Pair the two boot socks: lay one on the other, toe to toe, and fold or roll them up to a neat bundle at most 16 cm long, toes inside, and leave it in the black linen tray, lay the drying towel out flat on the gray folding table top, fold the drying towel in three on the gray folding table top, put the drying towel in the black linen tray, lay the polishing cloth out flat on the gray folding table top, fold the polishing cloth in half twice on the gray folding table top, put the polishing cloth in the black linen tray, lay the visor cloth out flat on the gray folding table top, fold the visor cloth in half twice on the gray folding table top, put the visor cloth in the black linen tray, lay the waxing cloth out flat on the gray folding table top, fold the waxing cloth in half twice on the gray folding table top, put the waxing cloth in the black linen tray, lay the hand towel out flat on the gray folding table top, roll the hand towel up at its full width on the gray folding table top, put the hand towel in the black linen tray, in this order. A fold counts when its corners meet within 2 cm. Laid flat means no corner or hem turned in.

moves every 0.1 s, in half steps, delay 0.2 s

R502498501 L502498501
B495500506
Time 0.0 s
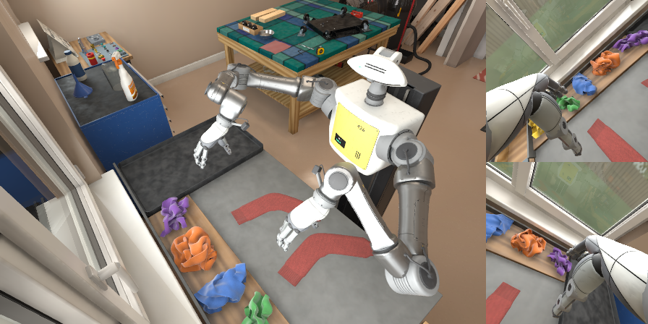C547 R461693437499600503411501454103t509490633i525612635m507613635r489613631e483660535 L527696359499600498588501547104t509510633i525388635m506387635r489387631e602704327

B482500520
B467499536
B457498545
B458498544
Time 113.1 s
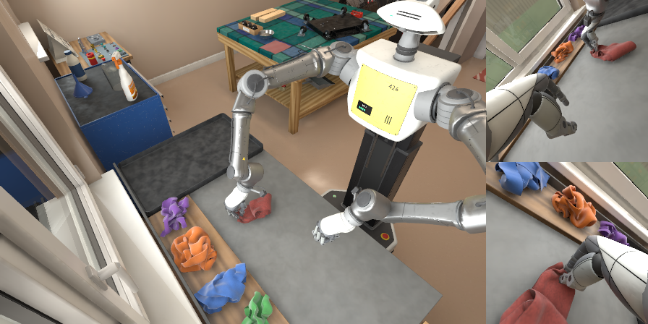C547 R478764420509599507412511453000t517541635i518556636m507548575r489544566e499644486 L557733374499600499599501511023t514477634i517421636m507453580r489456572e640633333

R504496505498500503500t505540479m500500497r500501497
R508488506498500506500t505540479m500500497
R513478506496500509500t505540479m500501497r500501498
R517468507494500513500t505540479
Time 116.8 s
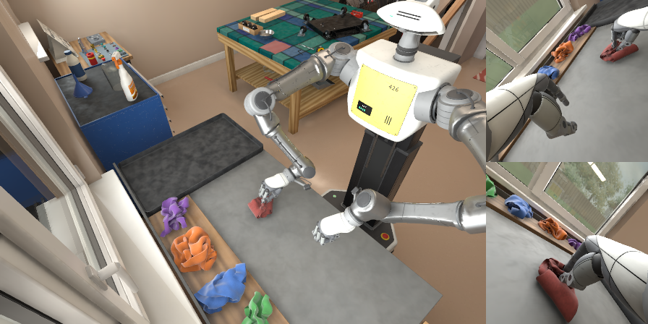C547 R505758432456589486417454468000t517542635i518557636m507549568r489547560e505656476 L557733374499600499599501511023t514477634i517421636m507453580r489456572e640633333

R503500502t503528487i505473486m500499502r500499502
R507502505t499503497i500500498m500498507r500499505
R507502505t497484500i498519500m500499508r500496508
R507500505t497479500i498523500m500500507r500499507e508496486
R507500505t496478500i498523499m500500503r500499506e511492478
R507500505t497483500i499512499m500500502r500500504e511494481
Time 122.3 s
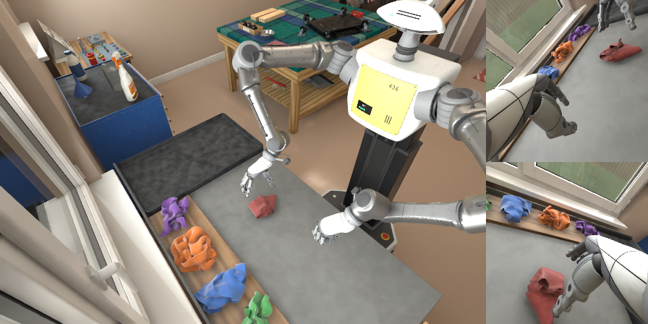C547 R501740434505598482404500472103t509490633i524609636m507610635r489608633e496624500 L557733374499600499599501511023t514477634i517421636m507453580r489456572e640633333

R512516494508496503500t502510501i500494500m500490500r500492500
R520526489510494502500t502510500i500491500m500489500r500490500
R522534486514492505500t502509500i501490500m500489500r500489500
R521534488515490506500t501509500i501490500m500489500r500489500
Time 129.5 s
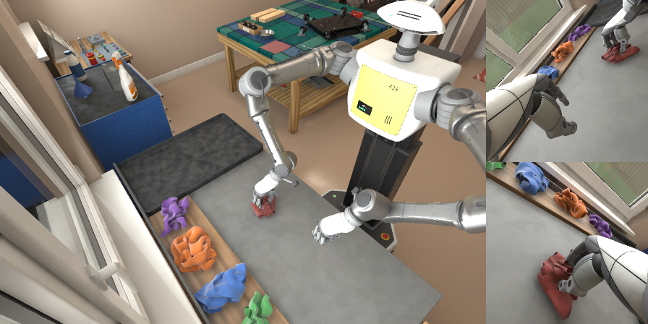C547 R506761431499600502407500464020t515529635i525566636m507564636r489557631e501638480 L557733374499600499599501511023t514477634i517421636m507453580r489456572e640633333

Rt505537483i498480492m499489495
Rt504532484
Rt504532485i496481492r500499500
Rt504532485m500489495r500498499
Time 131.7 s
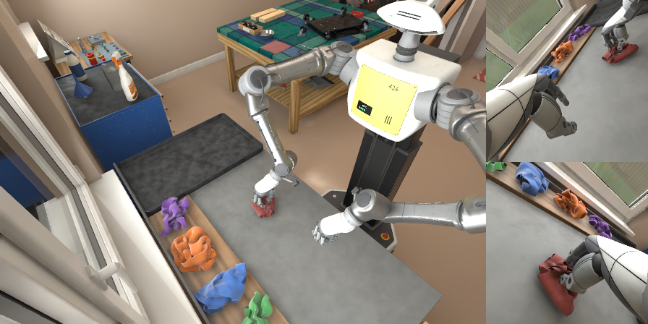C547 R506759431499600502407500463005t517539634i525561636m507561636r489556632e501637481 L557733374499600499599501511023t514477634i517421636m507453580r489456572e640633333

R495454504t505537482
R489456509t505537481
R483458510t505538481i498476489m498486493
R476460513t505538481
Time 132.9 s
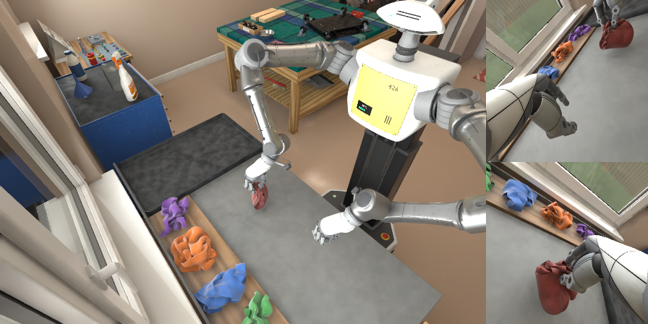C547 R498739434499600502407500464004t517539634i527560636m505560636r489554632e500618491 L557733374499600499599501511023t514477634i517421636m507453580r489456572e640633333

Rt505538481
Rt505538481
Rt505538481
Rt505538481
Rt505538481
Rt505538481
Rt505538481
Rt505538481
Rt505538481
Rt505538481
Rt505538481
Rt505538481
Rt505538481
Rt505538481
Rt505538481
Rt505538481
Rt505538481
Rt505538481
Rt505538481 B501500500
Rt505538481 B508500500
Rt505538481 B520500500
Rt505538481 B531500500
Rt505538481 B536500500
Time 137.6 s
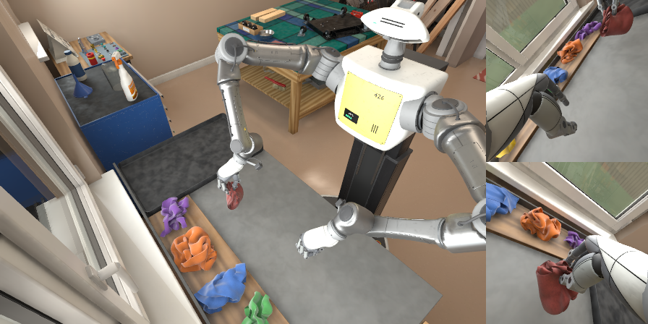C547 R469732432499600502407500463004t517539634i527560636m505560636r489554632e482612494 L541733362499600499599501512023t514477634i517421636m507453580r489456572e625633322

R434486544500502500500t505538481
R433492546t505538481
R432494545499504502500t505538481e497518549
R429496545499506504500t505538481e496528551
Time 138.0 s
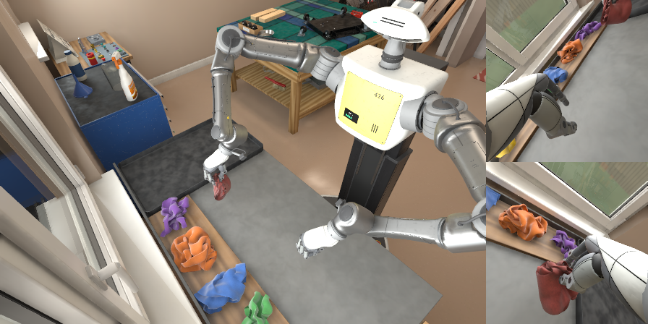C547 R455729442500600503407501464004t517539634i527560636m505560636r489554632e480612509 L541733362499600499599501512023t514477634i517421636m507453580r489456572e625633322

R427496549498508506500t505538481
R423498546497508505500t505538481
R422500541498508503500t505538481
R420502537499508504500t505538481e494532515
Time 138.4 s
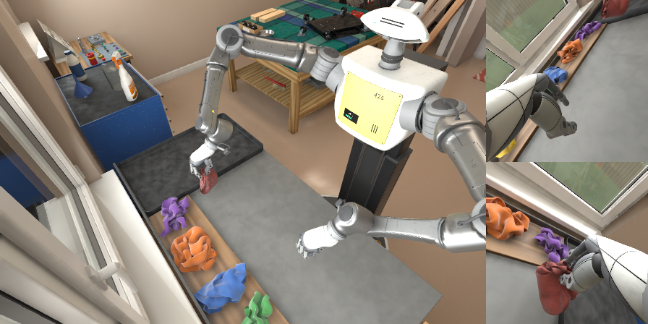C547 R439728451498600502405499468004t517539634i527560636m505560636r489554632e480615519 L541733362499600499599501512023t514477634i517421636m507453580r489456572e625633322

R416502536499506504500t505538481
R416504536498506506500t505538481
R421502532498508506500t505538481
R428502525498508506500t505538481
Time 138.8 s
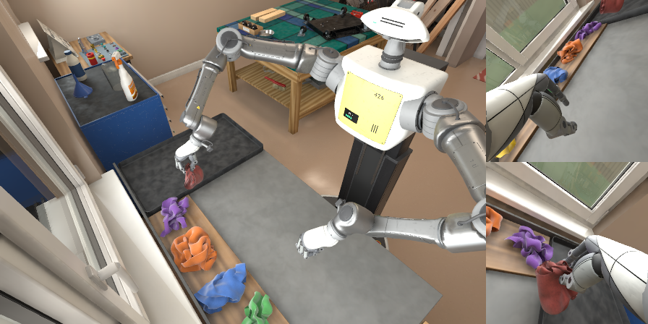C547 R421729459496600502404497473004t517539634i527560636m505560636r489554632e479620523 L541733362499600499599501512023t514477634i517421636m507453580r489456572e624633322

R433502519498508506500t505538481
R438504512498506506500t505538481
R444506507498504503500t505538481
R447512502498504503500t505538481
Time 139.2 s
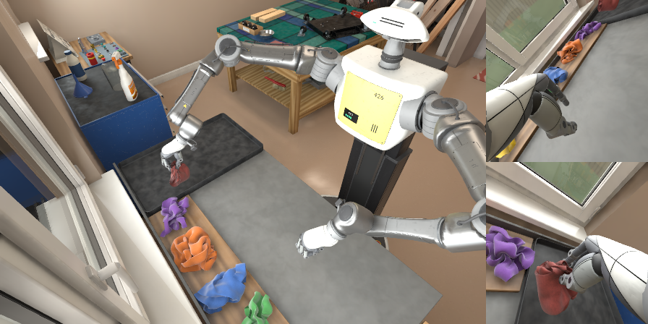C547 R405730464493600501403494478004t517539634i527560636m505560636r489554632e478626522 L541733362499600499599501512023t514477634i517421636m507453580r489456572e624633322

R446522496t505538481
R447530492t505538481
R451538493t505538481
R463540493t505538481
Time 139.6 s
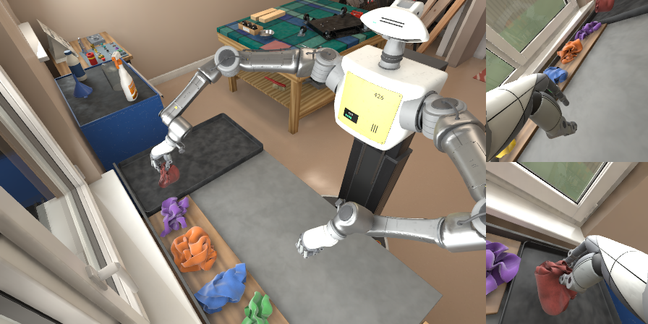C547 R392733465492600501402492481004t517539634i527560636m505560636r489554632e476637518 L541733362499600499599501512023t514477634i517421636m507453580r489456572e625633322

R479542495499500502500t505538481
R492540497t505538481
R503538500500500500500t505538481
R507536497t505538481
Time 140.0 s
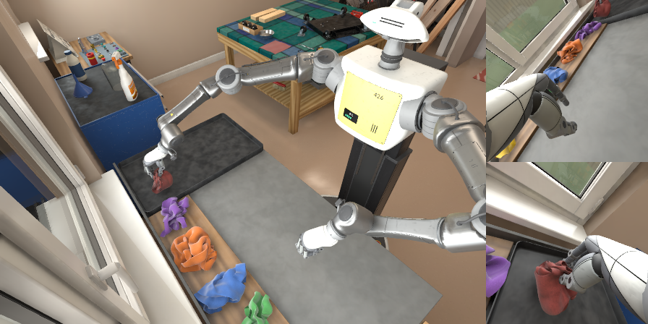C547 R383741463492600501402493481004t517539634i527560636m505560636r489554632e477653512 L541733362499600499599501512023t514477634i517421636m507453580r489456572e625633322

R505534496500500500500t505538481
R506534499501500498500t505538481
R504532501t505538481
R504530501500500500500t505538481
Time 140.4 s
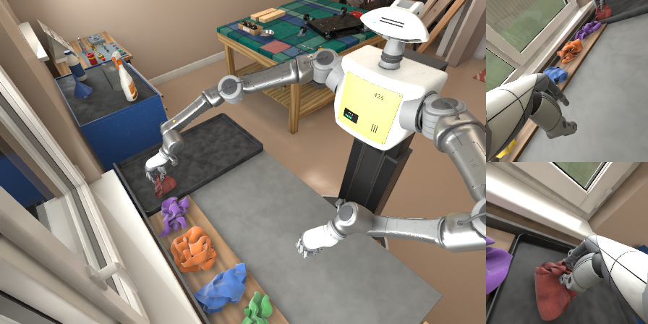C547 R383750463493600501402494481004t517539634i527560636m505560636r489554632e478663509 L541733362499600499599501512023t514477634i517421636m507453580r489456572e625633322

R504522501t505538481
R506512499500500500500t505538481
R506504502t505538481
Rt505538481
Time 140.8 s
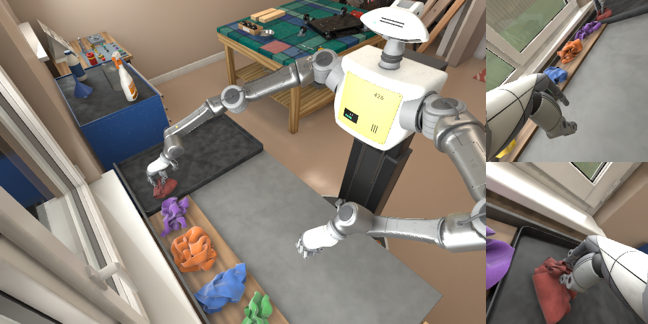C547 R382756463495600501402495481004t517539634i527560636m505560636r489554632e481671505 L541733362499600499599501512023t514477634i517421636m507453580r489456572e625633322

Rt505538481
Rt505538481
Rt505538481
Rt505538482i494478490
R509498501t503527489i496487494m501494496r500505500
R514500500t499502497i498506499m501510499r500518501
R518500503t497482500i499517500m501522500r500528500
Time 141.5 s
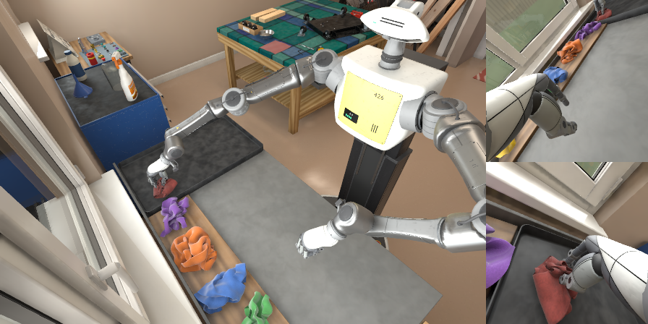C547 R382757463495600502402495481004t517539634i526560636m505560636r489554632e481673504 L541733362499600499599501512023t514477634i517421636m507453580r489456572e624633322

R518498503t496477500i499520499m500519499r500522499
R516498502t496475500i499521499m500516500r500511498
R516498502t497483499i500510499m500506499r500505499
R516498502t498489499i500503500m500502500
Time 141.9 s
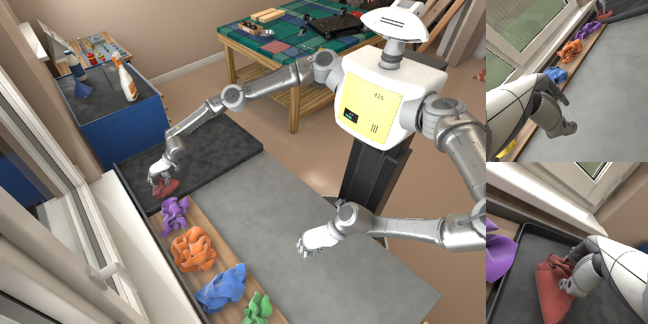C547 R384758464494600502402495481034t515527634i525575636m507579636r489579632e480670507 L541733362499600499599501512023t514477634i517421636m507453580r489456572e624633322

R516496502t500501500i500498500
R516496502t501510500r500498500
R516496502t502522499i500494500m500497500r500497500
R515498503t503530495i499487499m500493499
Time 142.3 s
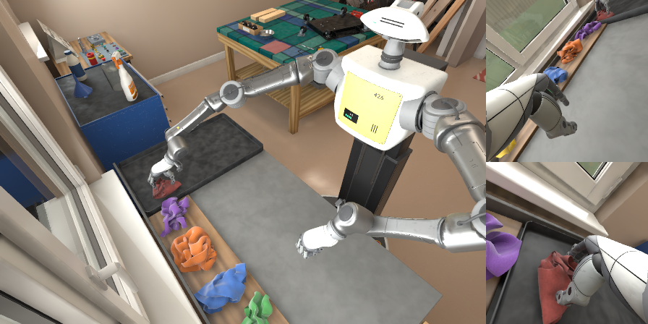C547 R387759464494600502402495481058t512511633i525585635m507584635r489584631e479667509 L541733362499600499599501512023t514477634i517421636m507453580r489456572e624633322

R513496502t502528494i499486498m500492498r500497500
R512496501t500514497m500492499r500495500
Rt498500501i500497500r500493500
Rt498495503i501499501m500497501r500493500
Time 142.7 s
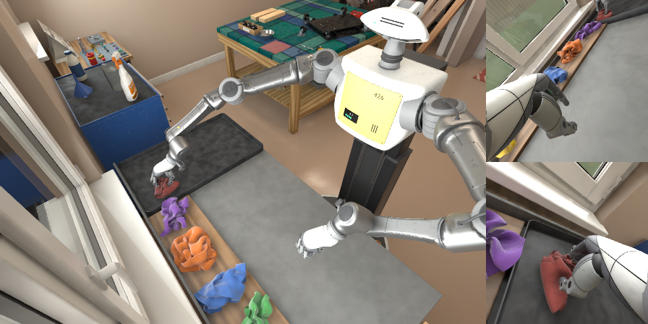C547 R389759464494600502402495481021t517539630i524574634m507578634r489581631e478664511 L541733362499600499599501512023t514477634i517421636m507453580r489456572e625633322

Rt498495502r500494500
Rt499496501r500496500
Rt499497501m500498500r500496500
hold
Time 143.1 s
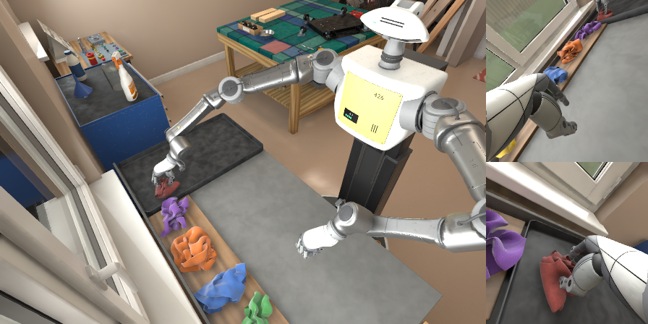C547 R389759464494600502402495481021t516536633i525573635m507574635r489573631e478663511 L541733362499600499599501512023t514477634i517421636m507453580r489456572e624633322

Rt499498501i500501500
R506496499
R508496499t500498500
hold
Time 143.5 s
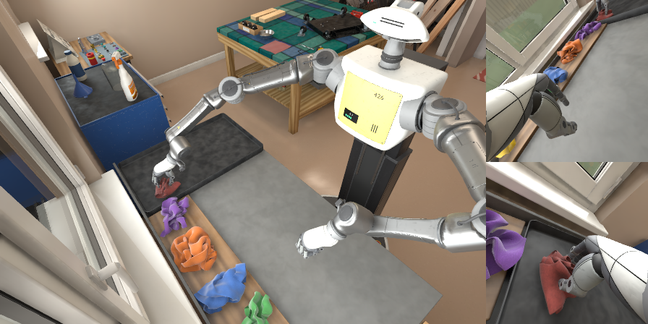C547 R389759464495600502402495481024t516532634i525573635m507573635r489569631e478663511 L541733362499600499599501512023t514477634i517421636m507453580r489456572e624633322

hold
hold
R504486501
R507474500
R509464501
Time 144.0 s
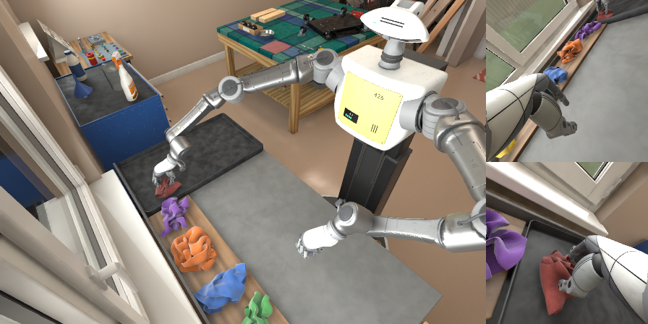C547 R390758464495600502402495481026t515531634i525574635m507573635r489569631e478662511 L541733362499600499599501512023t514477634i517421636m507453580r489456572e624633322

R512456501
R513454502
R516456502501496498500
R526460501501492496500t499494501i500503501m500504501r500509500
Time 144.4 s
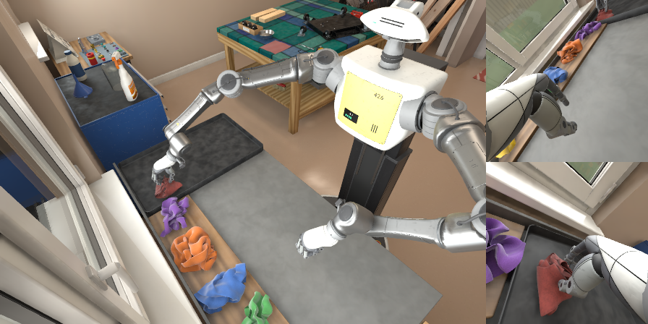C547 R390752464494600502402495481026t515531634i525574635m507572635r489569631e477655513 L541733362499600499599501512023t514477634i517421636m507453580r489456572e625633322

R534460500501488496500t498491501i500506501m500508501r500511500
R546462501500484497500t498488500i500509500m500511500r500512500
R557464496500484497500m500508500r500509500e504450525
R571466493501484496500
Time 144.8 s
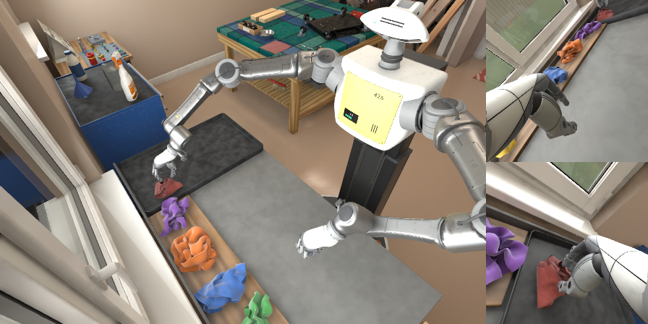C547 R395744465496600502403496476034t515526634i525577636m507576635r489576631e476646518 L541733362499600499599501512023t514477634i517421636m507453580r489456572e624633322

R580466490503486495500
R589468489502486497500
R593472490501486496500
R582480494502488494500
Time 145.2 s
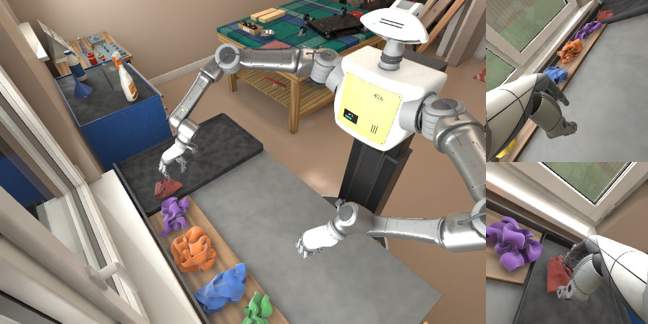C547 R408737464497600502406498465049t513518634i525583635m507584635r489584631e477632524 L541733362499600499599501512023t514477634i517421636m507453580r489456572e625633322

R564486496502490497500
R538492498
R517498497
hold
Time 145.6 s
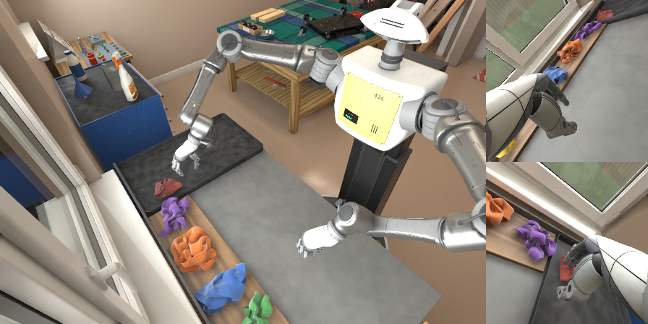C547 R424733462498600502410499457049t513518634i525583635m507584635r489584631e480624529 L541733362499600499599501512023t514477634i517421636m507453580r489456572e625633322

hold
hold
hold
Rt500499501i500502501m500499500
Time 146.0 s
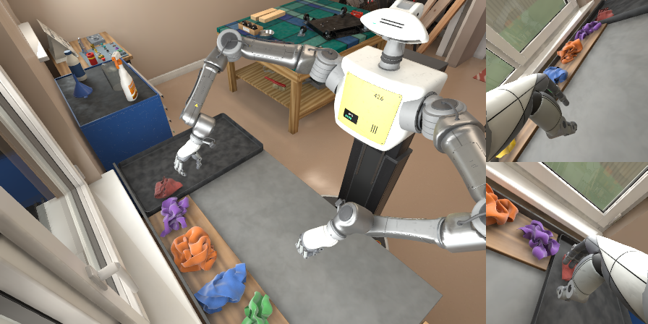C547 R425733462499600503410500456049t513518634i525583635m507584635r489584631e480623530 L541733362499600499599501512023t514477634i517421636m507453580r489456572e625633322

Rt499493502i498509502m499488495r500493498
Rt497484501i495519501m499472478r499475487
Rt496477499i494522499m500466457r500463465
Rt497479497i494518497m501479458r500469450
Rt498487498i496510498m501492470r502484459
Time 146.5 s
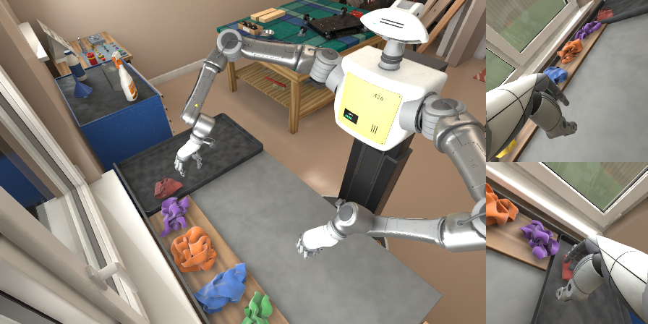C547 R425733462499600503410500456054t512511635i523593637m506570628r488575628e480623530 L541733362499600499599501512023t514477634i517421636m507453580r489456572e625633322

hold
Rm500499493r501499493
Rr500501495
Rr500501496
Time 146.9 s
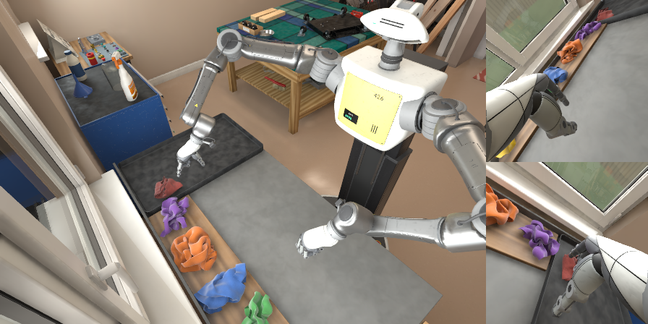C547 R425733462499600503410500456073t509490633i517612634m506548583r489543577e480623530 L541733362499600499599501512023t514477634i517421636m507453580r489456572e625633322

hold
R506498499498500499500
R511496491493506495500
R519496477485512490500
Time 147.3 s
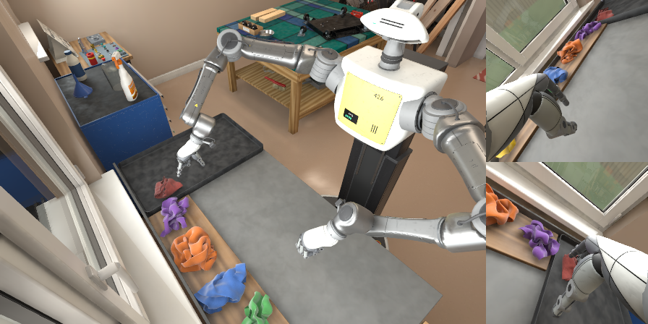C547 R425733462499600503410500456073t509490633i517612634m507547580r489544572e480623530 L541733362499600499599501512023t514477634i517421636m507453580r489456572e625633322

R528494461477520481500e496504488
R535488447468528475500
R543480432460536470500e496504485
R549476424454544461500e496506485
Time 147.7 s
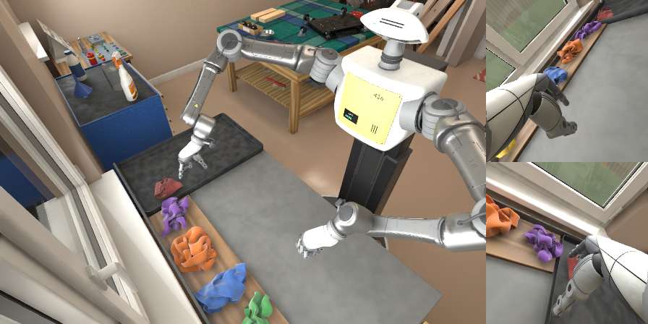C547 R429732457507599493407504464073t509490633i517612634m507547580r489544572e479624529 L541733362499600499599501512023t514477634i517421636m507453580r489456572e625633322

R549466412449552454500
R547456406444560448500e495512487
R542448402442566440500e494512484
R532438403438572432500
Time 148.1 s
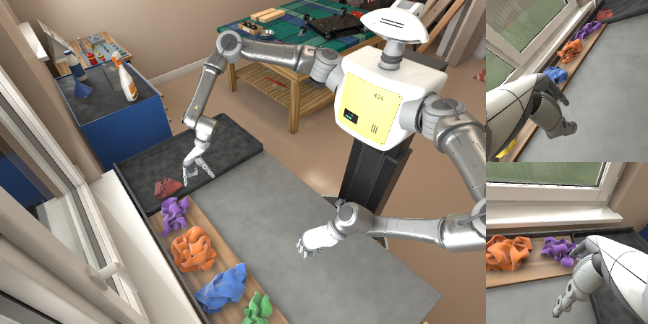C547 R439727439525587457403523491073t509490633i517612634m507547580r489544572e479624527 L541733362499600499599501512023t514477634i517421636m507453580r489456572e625633322

R521432407438580425500e495518487
R508430415438586417500
R498430423439588413500
R487440439441590407500
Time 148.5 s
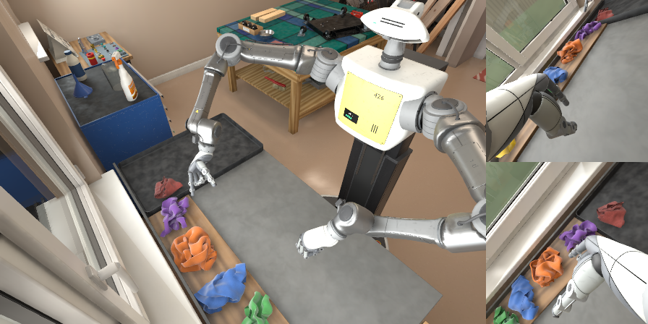C547 R445712416523546414430569518073t509490633i517612634m507547580r489544572e478625524 L541733362499600499599501512023t514477634i517421636m507453580r489456572e624633322

R479450453443592401500
R474466467445594398500
R472482480449596395500
R475500490454596395500
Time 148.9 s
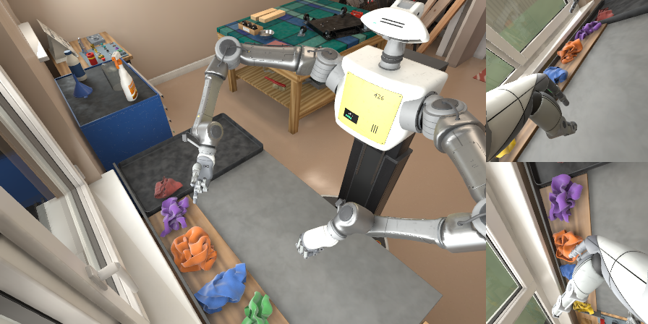C547 R439698402474506403502600505073t509490633i517612634m507547580r489544572e477627520 L541733362499600499599501512023t514477634i517421636m507453580r489456572e625633322

R484514498459592395500e497516480
R494528505462590397500
R505540511468588399500
R515542510472586404500
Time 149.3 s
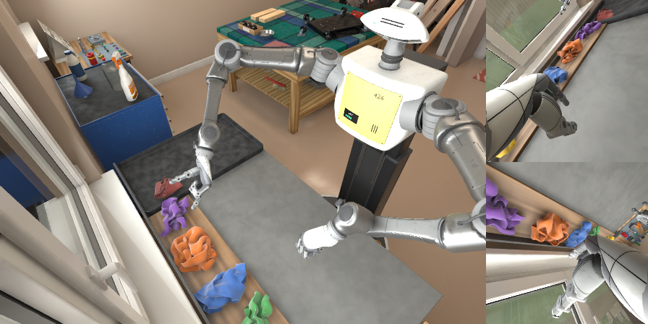C547 R431698401424521438557566452073t509490633i517612634m507547580r489544572e477628516 L541733362499600499599501512023t514477634i517421636m507453580r489456572e625633322

R525544510477582411500
R534546511481576416500
R539542510485570424500
R542538510490564431500
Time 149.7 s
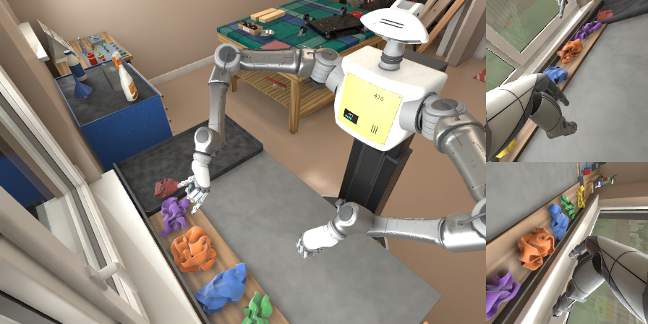C547 R434711405431569479540513410073t509490633i517612634m507547580r489544572e477631513 L541733362499600499599501512023t514477634i517421636m507453580r489456572e625633322

R541534507494558439500
R540528506495550448500
R535522505498540457500
R528516505499530467500
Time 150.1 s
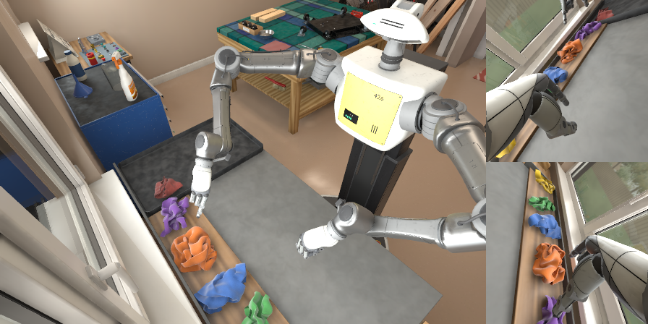C547 R444721408470595498495496400073t509490633i517612634m507547580r489544572e476633512 L541733362499600499599501512023t514477634i517421636m507453580r489456572e625633322

R522510503499522477500
R515506503500514486500
hold
hold
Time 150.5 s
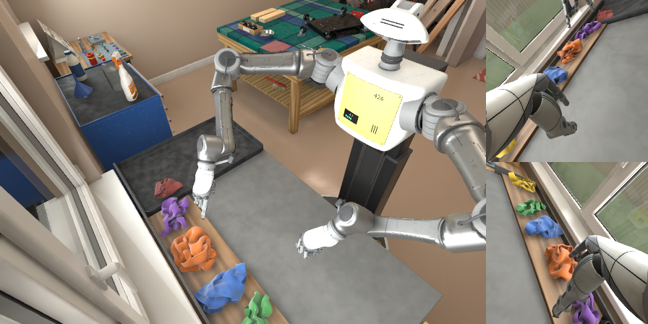C547 R452725409495600501470499405073t509490633i517612634m507547580r489544572e476634511 L541733362499600499599501512023t514477634i517421636m507453580r489456572e625633322

hold
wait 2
R500500503
hold
hold
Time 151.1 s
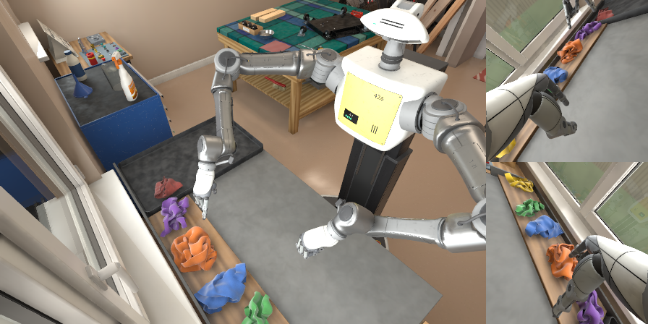C547 R452725409498600501468501405073t509490633i517612634m507547580r489544572e476634510 L541733362499600499599501512023t514477634i517421636m507453580r489456572e625633322

R502498501
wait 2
R505502486500500503500t501504501i500495501e499504477 L506496495
R506508470503498507500t501507501i500491501 L510494485500502500500
R506516450502496511500t502510501i500489501 L517490475
R508524437502494514500t502510500i500489500 L521488471500502500500
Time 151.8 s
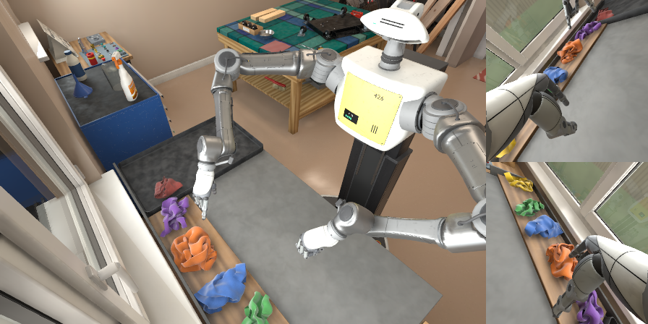C547 R452726408497600501468501405071t509491633i517610635m507547580r489544572e476634509 L541733362499600499599501512023t514477634i517421636m507453580r489456572e625632322

R508524430504492515500t502509500i500490500 L523486467500504500500
R509524428504494515500t502509500i500489500 L523488467500504500500
R509522428501494516500t502509500i500490500 L521490466500504500500
R510522431501494516500t502510500i500489500e517536424 L520490468500504500500
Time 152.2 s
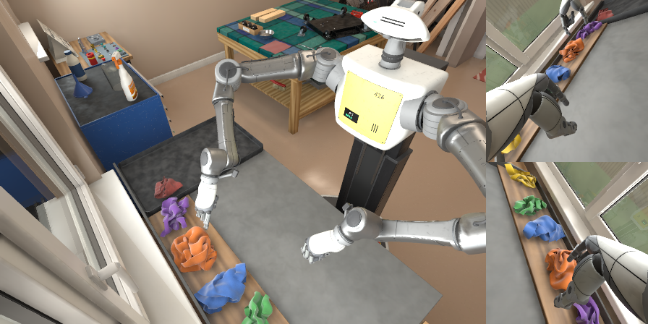C547 R453730396489599504472501404051t511504634i517596636m507547580r489544572e477640497 L545730356499600499600501509023t514477634i517421636m507453580r489456572e632630321

R508522433503492517500t502509500i500489500 L520488468500504500500
R510522431503492517500t502509500i500489500 L520488468
R510520431503494517500t501508500i499489500 L520486468500504500500
R510522434503494517500t501507500i499494500 L520488468
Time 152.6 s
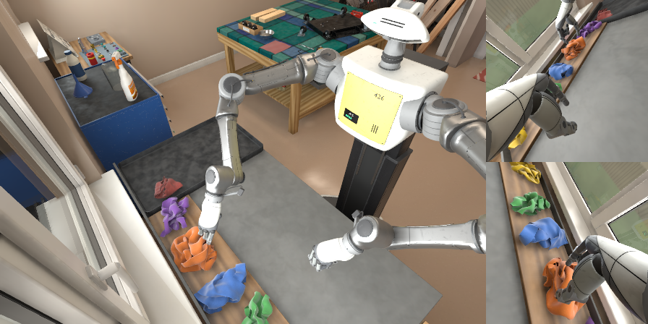C547 R454736381478597506476500403034t513515634i517582636m507547580r489544572e480647482 L549729348499600499600501506023t514477634i517421636m507453580r489456572e639627321

R510522431501492516500t501508500i499495500e542534420 L520488468500504500500
R508522433501494516500t500502500i500497499 L522490469
R506516446501496513500t501508498i502488497m500500499r500500498 L517490475500502500500
R506512463500496510500t500501500i500499500m500500501r500500499 L512492484500502500500
